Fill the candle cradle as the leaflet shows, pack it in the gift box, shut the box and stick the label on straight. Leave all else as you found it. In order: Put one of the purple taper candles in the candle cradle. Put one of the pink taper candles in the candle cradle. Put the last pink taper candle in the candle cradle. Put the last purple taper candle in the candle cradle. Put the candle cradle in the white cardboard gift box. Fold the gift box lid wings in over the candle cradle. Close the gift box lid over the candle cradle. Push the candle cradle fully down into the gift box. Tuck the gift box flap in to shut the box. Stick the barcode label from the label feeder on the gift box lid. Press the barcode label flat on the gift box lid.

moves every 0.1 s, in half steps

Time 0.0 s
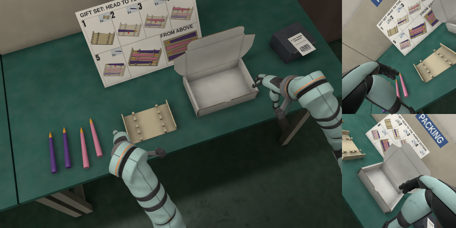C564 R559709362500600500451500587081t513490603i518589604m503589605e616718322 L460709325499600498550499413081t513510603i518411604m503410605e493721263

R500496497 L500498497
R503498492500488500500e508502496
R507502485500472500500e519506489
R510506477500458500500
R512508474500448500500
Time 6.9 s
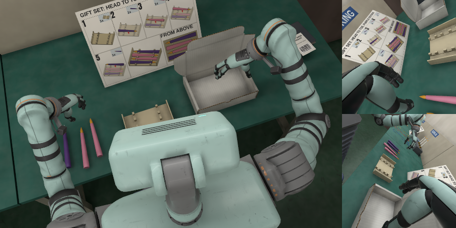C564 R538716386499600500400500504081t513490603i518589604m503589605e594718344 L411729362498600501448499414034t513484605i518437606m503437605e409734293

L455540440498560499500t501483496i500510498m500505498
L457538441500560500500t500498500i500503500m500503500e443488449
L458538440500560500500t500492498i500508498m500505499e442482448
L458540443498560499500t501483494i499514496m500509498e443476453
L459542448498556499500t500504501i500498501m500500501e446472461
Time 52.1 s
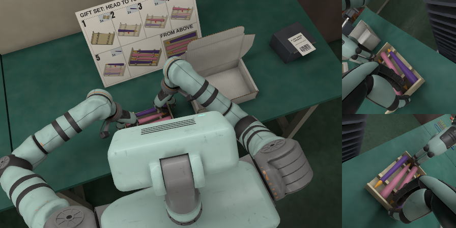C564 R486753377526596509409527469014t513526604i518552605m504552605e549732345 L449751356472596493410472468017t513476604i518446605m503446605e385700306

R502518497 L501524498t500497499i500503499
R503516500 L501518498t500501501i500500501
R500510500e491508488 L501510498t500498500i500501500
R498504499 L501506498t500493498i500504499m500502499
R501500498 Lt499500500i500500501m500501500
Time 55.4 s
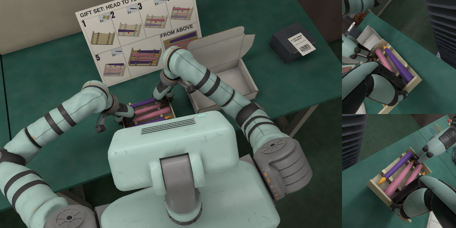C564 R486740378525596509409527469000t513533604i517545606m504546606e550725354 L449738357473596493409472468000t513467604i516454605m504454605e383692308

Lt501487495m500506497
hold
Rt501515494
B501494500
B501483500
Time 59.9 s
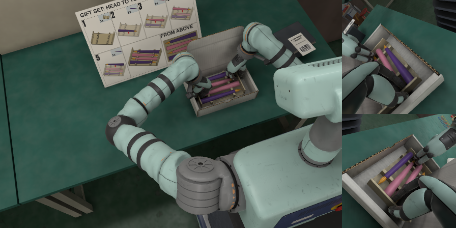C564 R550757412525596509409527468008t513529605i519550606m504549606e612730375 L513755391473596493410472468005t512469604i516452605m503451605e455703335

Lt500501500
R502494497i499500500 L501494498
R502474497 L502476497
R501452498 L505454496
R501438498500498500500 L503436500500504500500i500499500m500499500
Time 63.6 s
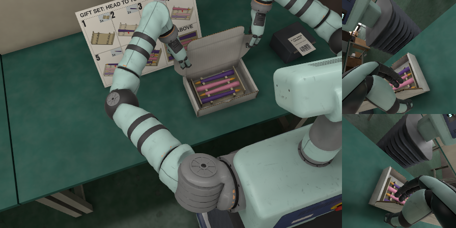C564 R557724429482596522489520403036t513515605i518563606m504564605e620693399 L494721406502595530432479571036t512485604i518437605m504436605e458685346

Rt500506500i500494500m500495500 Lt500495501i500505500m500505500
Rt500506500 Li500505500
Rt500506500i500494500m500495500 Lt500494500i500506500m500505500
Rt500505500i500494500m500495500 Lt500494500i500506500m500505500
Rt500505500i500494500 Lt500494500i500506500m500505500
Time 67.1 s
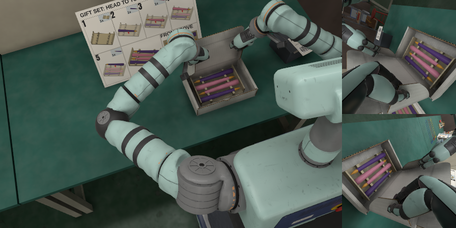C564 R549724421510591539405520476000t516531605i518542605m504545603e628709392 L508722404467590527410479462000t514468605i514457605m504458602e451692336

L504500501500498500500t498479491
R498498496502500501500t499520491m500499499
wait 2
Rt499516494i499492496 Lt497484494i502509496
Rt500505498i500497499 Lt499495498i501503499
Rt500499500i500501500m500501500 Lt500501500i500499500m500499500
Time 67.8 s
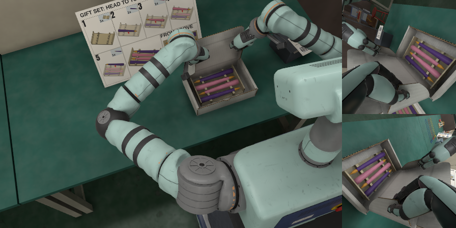C564 R549724420509591540405520477001t515530605i518543605m504544602e628710392 L508722405467590527410479461000t514469605i515456605m504458602e451692336

Rt500499500i500501500m500502500 Lt500501500i499499500m500498500
Rt500499500i500503500m500503501 Lt500501500i499498500m500497500
Rt500500499i500503500m500503501 L501498498t500501499i499497500m500497500
Rt500497499i500508500m500507501 Lt500503499i499493500m500493501
Rt499493499i500514500m500512502 Lt499508498i500487500m500487502
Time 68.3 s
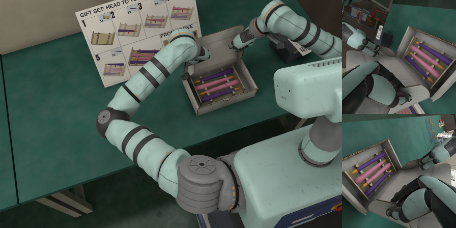C564 R549724420509591540405520477011t515524605i518546605m504548603e628710392 L508723405467590527410479461009t514475605i514453605m504454602e451692336

Rt498494499 Lt498513498i501483500m500485502
Rt498496499m500506502 Lt498513498m500487502
R500496497 Li503492500
Rt499502499 Lt499505499
R502496497498500499500t499503499i499500500 L500494497500502500500t499501500i502499501
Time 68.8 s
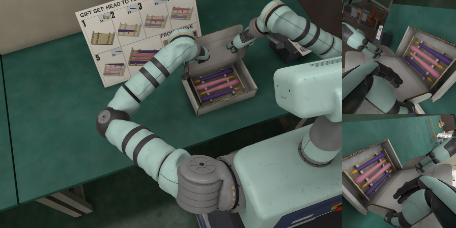C564 R548724420509591540405520476030t513516604i518558605m504558605e628710392 L508723405467590527410479461041t513491603i516437605m504437605e451692336

R508496493496496499500t499504500 L496484495494512501500t499499500
R513494487494490498500t499504500 L492472494488520499500t499497500i501500500
R516494482491488495500t500504500 L490460493485526496500t500495501
R519494482488486496500t500504500 L489456494485532496500t500495501
R519496479485486496500t501504500 L493456500490534497500t501495501
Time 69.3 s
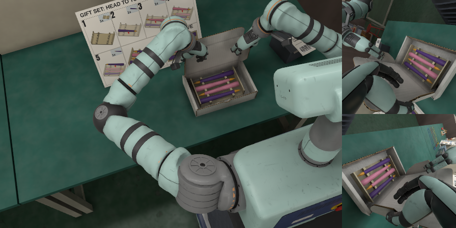C564 R552724417508594534408520467026t512519604i517558605m504558605e631707392 L506715403474594524404478483039t512488604i518437605m504437605e451686338

R518500476484488498500 L498458503492536497500
R520510477484492501500 L504460505495538496500
R520518477483498502500 L508460509500540497500
R517524478482504504500t501500500 L512456517505548496500
R515530481484508505500t500499500 L516452522508554496500
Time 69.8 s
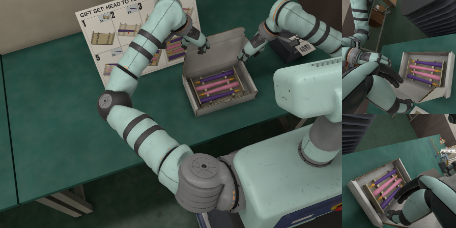C564 R557728411506598519410514460024t512522604i517558605m504558605e636709390 L507704406488595530404481522035t513485604i518437605m504437605e455680344

R513532483485508506500e512534474 L519454525507556498500
R512532481484508508500e511536473 L522460524506558499500
R511532483485510506500e511532473 L529468522508558503500
R512532484485510506500 L537478521510558507500
R511530486488506506500 L542490517507556513500
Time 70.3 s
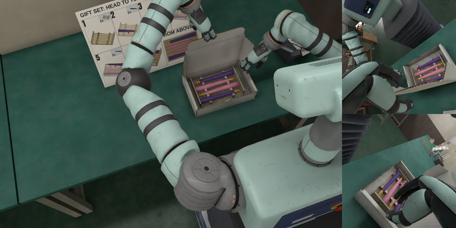C564 R560738406501600504406503466025t512521604i517558605m504558605e640718383 L514695414507592537431478568035t513485604i518437605m504437605e469671356

R507528488492504504500 L545498514508554516500
R503524492496504502500 L541500509508546516500
R501518496497502500500 L535500504507536513500
R498510496 L523500503505526509500
R497506498 L513500500502516507500
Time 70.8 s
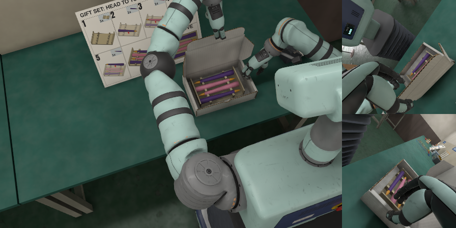C564 R561744404499600499405499469025t512521604i517558605m504558605e641722379 L524696418511592539466467588035t513485604i518437605m504437605e484667362

L506500499502508504500
hold
hold
hold
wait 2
L496496495
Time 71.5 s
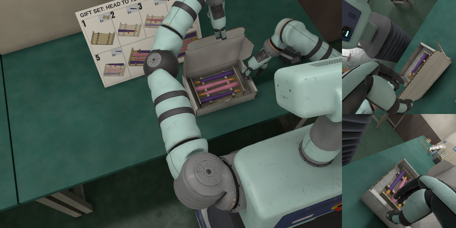C564 R561745404499600499405499469025t512521604i517558605m504558605e641722379 L525696418510592539470466589035t513485604i518437605m504437605e485666363

R497496498
hold
hold
hold
R499510492501502498500 L501512488503502500500
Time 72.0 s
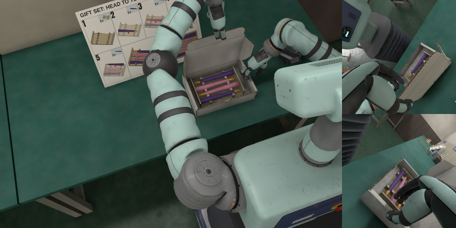C564 R560745404500600500405499469025t512521604i517558605m504558605e641722379 L525696418511591539470465589035t513485604i518437605m504437605e485666363

R500524487501504498500 L501528483506504499500
R499524489 L500536487504502501500
R498518493 L499536494503500500500
R500514497 L500532497
R500510497 L500524497
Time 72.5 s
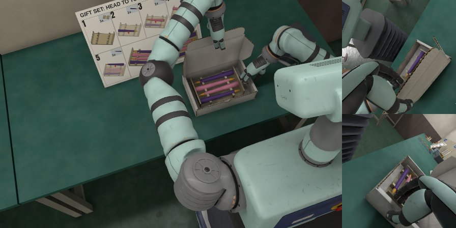C564 R560751403500600500405500470025t512521604i517558605m504558605e641725376 L525706416511590542471463588035t513485604i518437605m504437605e482675361

R500506497e492510491 L498516496
R500504497e492508494 L498508496
hold
L500500497
L500498497
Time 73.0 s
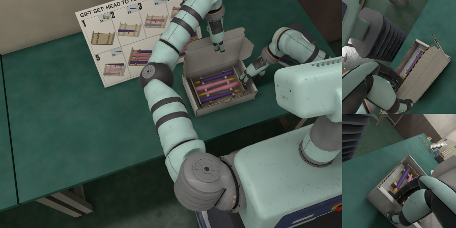C564 R560753403500600500405500470025t512521604i517558605m504558605e641727374 L525708416511590542471463588035t513485604i518437605m504437605e482677361

hold
Rt500502500i500497500m499497500 Lt500498500i500502500m500502500
Rt500504500i500495500m499495500 Lt500496500i500504500m500504500
Rm500495500 Lt500496500m500504500
Rt500504500i500495500m500494500 Lt500496500i500504500m499504500
Rt500503500i500495500m500494500 Lt500496500i500504500m499504500
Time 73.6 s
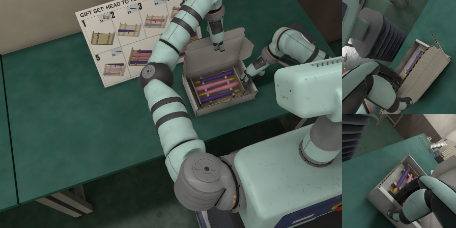C564 R560753403500600500405500470014t513525604i517553605m503551606e641727374 L525708416511590542471463588027t513481604i518441605m503441605e482677361

Rt500503500i500495500m500494500 Li500504500m500504500
Rt500503500i500495500m500494500 Lt500496500i500504500m500505500
Rt500504500i500495500m500499499 Lt500496500i500504500m500505500
Rt500504500i500494500m500500499 Lt500496500i500504500m500505500
Rt500504499i500496499m500496498 Lt500496500i500504500m500505500
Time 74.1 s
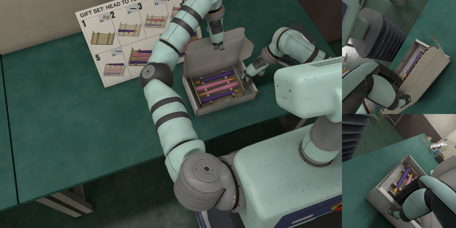C564 R560752403500600500405500470007t513528605i518548606m503549606e640727374 L525708416511590542471463588015t513475604i518447605m503449605e482677361

Rt501513495i500491495m501492497 Lt500496500i500504500m500505500
Rt502521491i499485492m501489496 Lt500496500i500504500m500505500
Rt503524489i499484492 Lt500496500i500504500m500505500
Rm500490496 Lt500496500i500504500m500505500
Lt500496500i500504500m500505500
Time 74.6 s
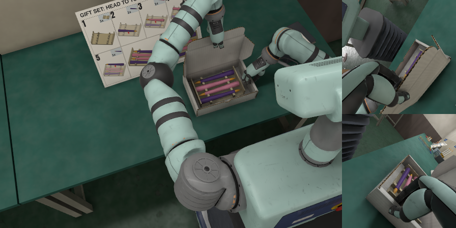C564 R560753403500600500405500470004t512529604i514546604m504546606e641727374 L525708416511590542471463588003t513470605i518453605m503455605e482677361

Li500505500
Lt500501500i500505500m500500499
Lt500494498i500503499m500503498
L500498497502500501500t501484494i499508496m501506497
L501500496508500503500t503475489i499512493m501508496
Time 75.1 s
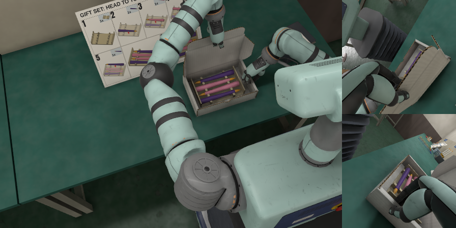C564 R560753403500600500405500470004t512529604i514546604m503546606e641727374 L525708416510590543472462588000t513468604i518456605m503457605e482677361

L500504493516500505500t503475488i499514492m501509495e492526494
L501506488528500509500i498513493
L501508486539500512500
L501508488546500513500m500509496
L500508490547500514500
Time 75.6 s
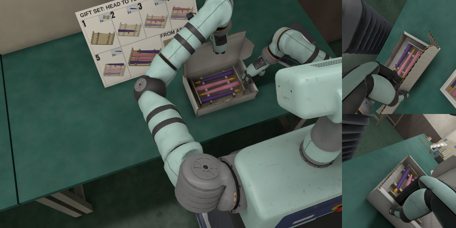C564 R560753402500600500405500470004t512529604i514546605m503546606e640727374 L526710414502572569477433571000t514468604i521458604m504458605e476686357

L500510490547500514500e489558479
L500510490547500514500e493562477
L500512490547500514500e495560474
L499512489547498514500e498560470
L499512489547498514500
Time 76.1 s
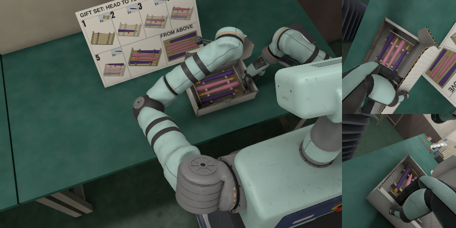C564 R560753403500600500405500470004t512529604i514546605m503546606e640727374 L526712412495536593488407535000t514469604i521458604m503459605e473701350

L499512492547500514500
L498512493547500514500
L498512493547500514500
L498512493549500515500
L498512496549500515500
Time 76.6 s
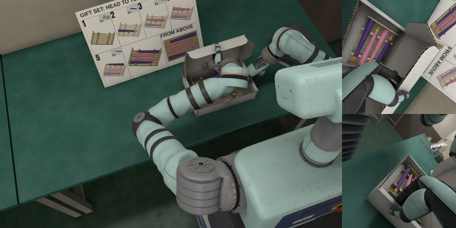C564 R560753403500600500405500470004t512529604i514546604m503546606e640727374 L526714411493492599502400492000t514469604i521458604m503459605e471712342

L497514498547500514500
L497514498547500514500
L497514498547500514500
L497514498546500513500
Rt503523489i502484493 L497512498540500513500
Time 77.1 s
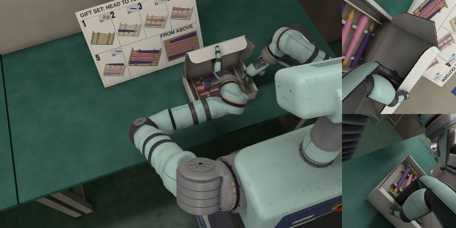C564 R560753403500600500405500470004t512529604i514546605m503546606e640727374 L526717411496451587514414452000t514469604i521459603m503459605e469715338

L498508499533500510500t504474488m501507496
L498506499524500508500
Ri497488495 L498504499516500505500
hold
hold
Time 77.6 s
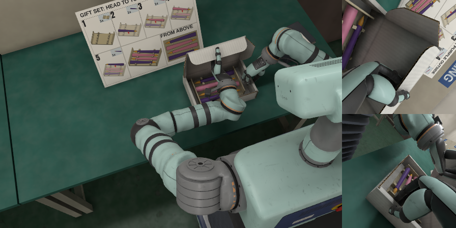C564 R560753402500600500405500470004t512530604i516546605m503546606e640727374 L527717411499438578519423439000t514469604i521459603m504459605e470716338

Rt502523490i499486493
hold
Rt502518493i501487494m501493496 L497498498498500499500t502480492i496509496m500505498
Rt501506498i502495499m500498499 L498494496488500496500t501493498i498503499m500502499
Rt501500500i501501501m500501500 L496492495475500493500t500501500i500499500m500499500
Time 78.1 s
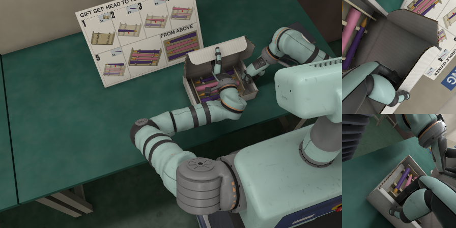C564 R560753403500600500405500470005t511528604i514546605m503547606e640727374 L526717411498443582517418445000t514470605i520458604m504458605e470716338

Rt501499499i501502500m500501500 L498488496466500492500t500501500i501499500m500499500e495490504
Rt501499500i501502500m500502500 L498486496461500488500t500501500i501498500m500498500e500490507
Rt501498500i501503500m500502500 L500484497460500487500t501501500i501497500m500497500e504494508
Rt500495500i500507500m500507500 L501486496460500487500t500504499i501493500m500490500e508496509
Rt501489500i501512500m500513499 L501484496459500488500t500510499i499486501m500486500
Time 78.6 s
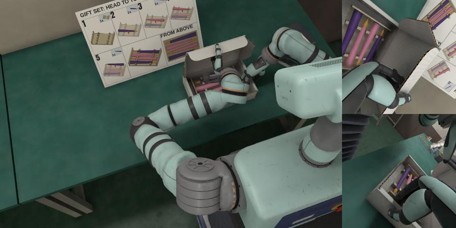C564 R560753403500600500405500470015t512524604i515552605m503552606e640727374 L526715411493478597506402479010t514475605i522453604m504452605e470714339

Rt501485500i501516500m500515499 L501484498459500488500t499517499i498482502m500483501
Rt501482501i502518500m500517500 L500484500460500487500t499523498i499481501m500481500
R500494497t500484501i501516500m500516500 L501484496460498487500t499519499i498480500m500481500
R500476497t500490500i501511500 L503478482471494482500t500510500i498486500m500486500
R501456496 L505470471481490475500t500502501
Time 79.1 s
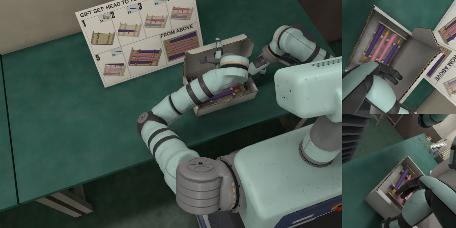C564 R560749403500600500405500470058t513504605i517575605m503574605e641726375 L527711409490513599490401512060t513499604i519426605m504426605e475714343

R511448496500502503500 L503468467486484472500i498497500
R523450500499506504500 L499468469490480470500
R541458506498510506500 L494468468491474463500t500499500
R556462513498512509500e545490487 L487468465490470457500
R557464518497514510500e543492480 L480472467490470454500
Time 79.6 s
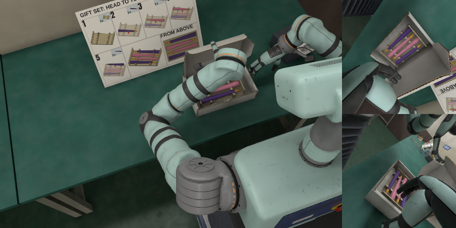C564 R570738405494600499403494478060t513503604i517576605m503575605e650721376 L525704400477528593454413515060t513497604i518424605m504425605e477714344

R549466525497516510500e536492482 L470476474489468451500
R535468530500518510500 L459482481488468450500
R520472533501520511500 L447486487488468453500
R502472537503520512500 L442486490488468453500
R491472538503520512500 L440486492489468451500e476518466
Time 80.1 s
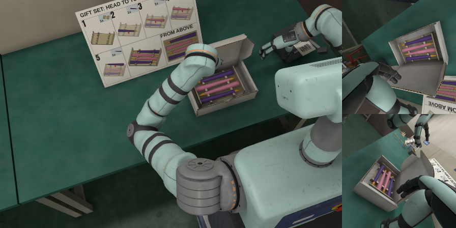C564 R576730415482598502402483496060t513503604i517576605m503575605e656719373 L512700395469551580416445502060t513497604i518424605m504425605e468714338

R488472536503522512500 L444488497488468453500e486520469
R486474535504522511500 L449492501488468453500e490518474
R485474536506522512500 L455496509487468455500e494518478
R486472537506522512500 L461500515486468456500e502518484
R488472539504522511500 L467502520486466456500e510516490
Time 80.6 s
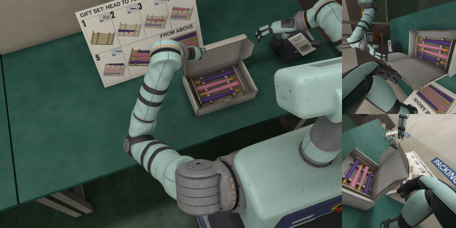C564 R572723426473596509405471516060t513503604i517576605m503575605e651721375 L500700397475574563403486478060t513497604i518424605m504425605e466719331

R486476535503522512500 L473506525486466456500e515516497
R477476530505520514500 L480506530484466455500e520516500
R467476523504518511500 L481508531484466455500e522514504
R461480508504512505500 L484512531485468458500e523516503
R460488497503506502500 L486518527485468458500e527518501
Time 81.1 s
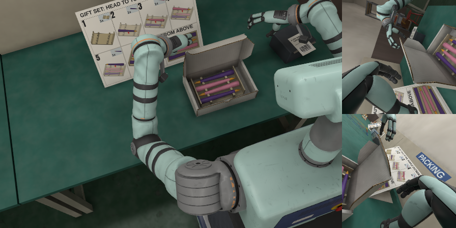C564 R563718432466593516412463529060t513503604i517576605m503575605e644723377 L495704406494589544417520448060t513497604i518424605m504425605e470723331

R460492487 L495528524484468455500
R461494482 L504538521485468458500
R467496484 L509538515487474467500
R471494488 L510534507491480475500
R479494491 L509526502495486484500
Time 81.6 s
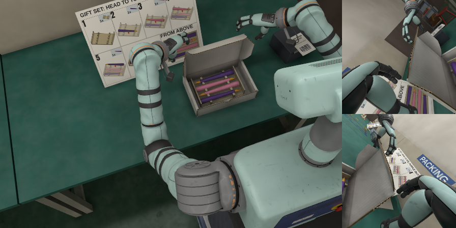C564 R554717429466593517412463529060t513503604i517576605m503575605e638724379 L497714410515593534442536427060t513497604i518424605m504425605e479730328

R488496493 L507518500497492490500
R494498495 L506506499e517508501
Le510502503
hold
L501498498
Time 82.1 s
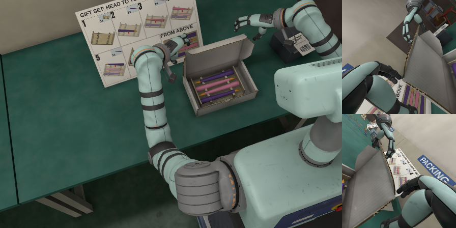C564 R552717429466593517412462529060t513503604i517576605m503575605e637724379 L498716411516593534445537425060t513497604i518424605m504425605e482732327

R498498496 L504498498
R488498493 L516494499500498500500
R475498490498502499500e475504503 L530492500e501498506
R469498488 L538494504499498502500e492494504
R469496488500500500500 L536496502e499496504
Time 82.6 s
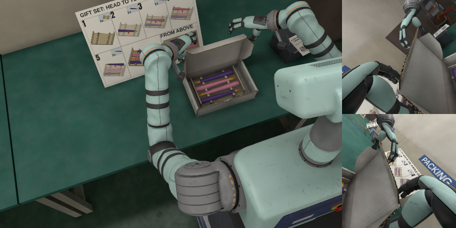C564 R547717427467593516412463530061t512502604i517576605m503575605e633724379 L504715412515593533445536424061t512498604i518424605m504425605e482732328

R481500483502494504500 L526500492502502497500
R494504475504490511500t501502501 L520504480508506493500
R506506466505486519500t502503501 L514504468513514490500t503497501
R512504459506480525500 L512502459515520487500
R515506458505474526500t504505501 L510506457514522485500t504496501
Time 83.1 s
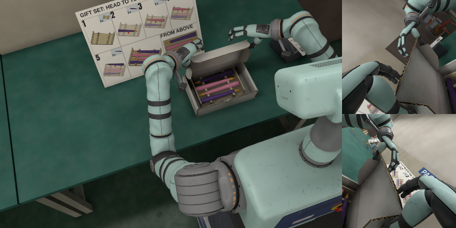C564 R547718419451586515415449516063t510500604i517576605m503575605e635730373 L509716405526588540441547435062t510499604i518424605m504425605e483736321

R515508461503470522500 L511510463513522487500t505496501
R512510464501470518500t505506501 L510510467510522490500t505495500
R510510467499468517500e505514481 L510510470507524490500t505495500e503510482
R511510473498466516500t505506500 L510512475503522492500t505495500
R508510476497466513500t506506500 L509512479501518496500t505495500
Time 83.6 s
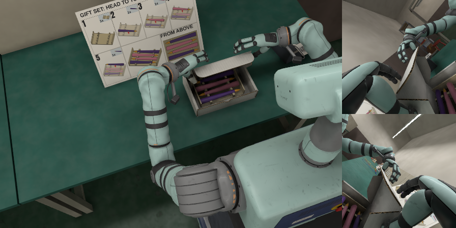C564 R550721410436577498423436492061t512502604i517576605m503575605e639733367 L512720397541583539433556451061t512498604i518424605m504425605e484740314

R507510478499464512500 L509510479501516498500t505494501
R505510476498464509500 L507510478501516498500
R504508478498464506500 L506510479500516497500
R503510480499464504500 L507512480500516497500
R503510480503464500500t502505501 L506512482500514500500
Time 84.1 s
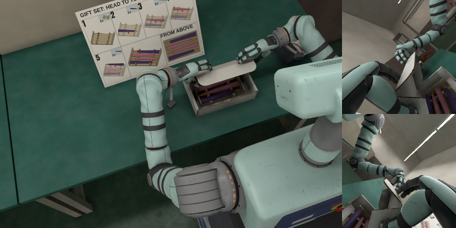C564 R551724404437574476434432468060t515503604i517576605m503575605e638730371 L514723392547582532427557462059t514497605i517424605m504425605e481740312

R503510480507466498500 L507512485499512502500
R504512478510466497500t500506501 L507512485499510502500t501496500
R505512476514466495500t499505500 L507512485499508504500
R504514478518470493500t498505500 L507512485499508504500t500496500
R503516477522474491500 L507514488498508503500t500496500
